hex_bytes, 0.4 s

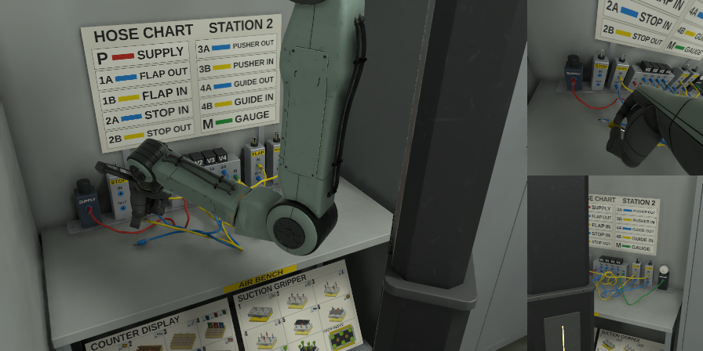R -303 619 940, -30 95 -6, 10 9 99, 0, tips 22 45 128, 25 68 130, 8 54 75, -13 52 67. Base. Camera 733, 0 46 89, 100 0 0

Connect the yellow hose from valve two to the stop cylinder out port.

9419558226358A9E49FFF800800800800800800800800800800800800800800800
